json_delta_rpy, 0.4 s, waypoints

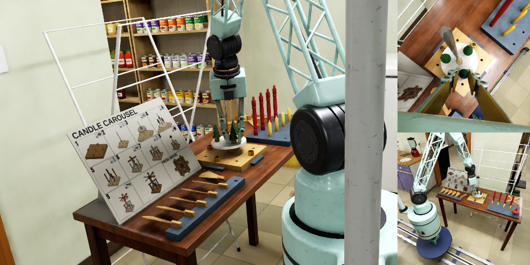R 410 -505 106, 5 -19 -98, -95 -30 1, 30. Base. Camera -14 801 579, 37 -87 -31, -93 -36 -11

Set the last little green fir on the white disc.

{"arm": {"position": {"x": -0.2, "y": 0.2, "z": -0.6}, "rotation": {"roll": 0.0, "pitch": 0.0, "yaw": -0.1}, "grip": 0.27}, "base": {"forward": -0.1, "left": 0.0, "turn_left": 0.0}}
